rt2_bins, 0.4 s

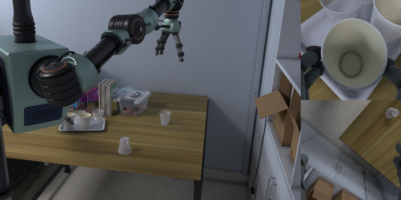R 623 9 564, 0 0 -100, 0 100 0, 126, tips 0 -75 146, 12 74 147, -12 74 147. L 437 721 55, 69 12 -72, 17 -98 0, 54, tips 0 39 145, 12 -33 146, -12 -32 146. Camera -225 -1078 851, 54 77 -33, 82 -56 2

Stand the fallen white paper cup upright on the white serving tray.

0 128 128 128 128 128 128 0 128 128 128 128 128 128 128 128 128 128 128 126 128 128 128 177 128 128 128 128 128 128 128 128 128
